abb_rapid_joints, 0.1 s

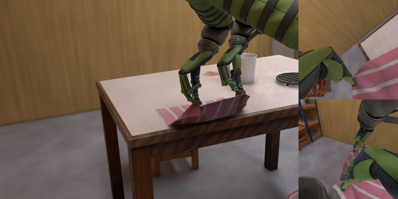R joints -58 75 -90 136 92 97 -120, 412 -149 108, -31 23 -92, 65 76 -3, 0, tips 15 25 147, 19 40 144, 6 39 71. L joints -11 61 43 101 -78 98 135, 509 -33 104, -18 12 -98, -65 -76 2, 0, tips 19 -35 147, 15 -48 143, 6 -36 66. Torso joints 430. Camera 176 857 452, 46 -82 -33, -88 -47 -7
T_ROB_R: MoveAbsJ [-57.8,74.7,-90.0,135.6,92.1,96.6,-120.2], vmax, fine, tool0;
T_ROB_R: g_MoveTo 0.0;
T_ROB_R: Set_thumb [14.6,24.8,146.9];
T_ROB_R: Set_index [18.6,40.1,143.9];
T_ROB_R: Set_middle [6.0,39.4,71.0];
T_ROB_L: MoveAbsJ [-10.7,61.2,42.8,100.9,-77.6,97.8,134.5], vmax, fine, tool0;
T_ROB_L: g_MoveTo 0.0;
T_ROB_L: Set_thumb [19.2,-35.2,146.5];
T_ROB_L: Set_index [15.0,-47.9,142.6];
T_ROB_L: Set_middle [6.5,-36.4,65.9];
Set_torso [429.7];

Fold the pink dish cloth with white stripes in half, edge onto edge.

T_ROB_R: MoveAbsJ [-56.0,73.3,-91.5,133.3,90.3,96.8,-118.9], vmax, fine, tool0;
T_ROB_R: Set_thumb [15.1,37.7,146.7];
T_ROB_R: Set_index [18.1,26.2,135.9];
T_ROB_R: Set_middle [6.9,38.9,69.8];
T_ROB_L: MoveAbsJ [-12.7,61.9,42.8,96.1,-78.2,98.3,131.0], vmax, fine, tool0;
T_ROB_L: Set_thumb [16.5,-48.7,144.8];
T_ROB_L: Set_index [17.1,-35.6,137.3];
T_ROB_L: Set_middle [6.6,-36.4,65.5];
